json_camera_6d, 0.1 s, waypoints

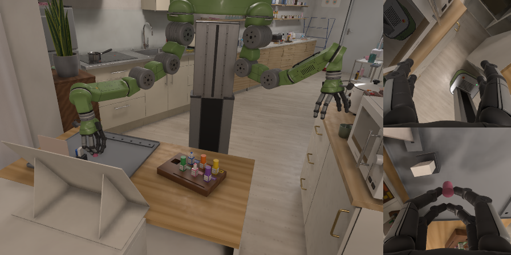R -408 100 1129, 12 92 38, 33 -40 86, 17, tips 18 -14 147, 18 19 147, -18 4 144, -18 -7 144. L 620 -67 1157, 10 95 29, -91 21 -36, 126, tips 18 74 147, 18 -74 147, -18 -74 147, -18 74 147. Base. Camera 672, 4 -90 -43
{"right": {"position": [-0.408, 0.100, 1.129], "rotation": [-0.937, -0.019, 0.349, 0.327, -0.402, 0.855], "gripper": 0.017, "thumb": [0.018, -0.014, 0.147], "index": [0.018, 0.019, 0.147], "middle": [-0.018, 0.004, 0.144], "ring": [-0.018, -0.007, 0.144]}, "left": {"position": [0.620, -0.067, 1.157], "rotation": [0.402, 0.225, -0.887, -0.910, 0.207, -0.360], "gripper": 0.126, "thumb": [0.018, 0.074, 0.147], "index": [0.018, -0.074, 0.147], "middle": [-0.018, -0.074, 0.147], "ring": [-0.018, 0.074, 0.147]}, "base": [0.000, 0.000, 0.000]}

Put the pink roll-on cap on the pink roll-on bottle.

{"right": {"position": [-0.391, 0.061, 1.107], "rotation": [-0.932, -0.013, 0.362, 0.336, -0.405, 0.850], "gripper": 0.003, "thumb": [0.018, -0.004, 0.142], "index": [0.018, 0.004, 0.141], "middle": [-0.018, -0.003, 0.140], "ring": [-0.018, 0.000, 0.141]}, "left": {"position": [0.620, -0.067, 1.157], "rotation": [0.397, 0.225, -0.890, -0.912, 0.202, -0.356], "gripper": 0.126, "thumb": [0.018, 0.074, 0.147], "index": [0.018, -0.074, 0.147], "middle": [-0.018, -0.074, 0.147], "ring": [-0.018, 0.074, 0.147]}, "base": [0.000, -0.001, -0.001]}
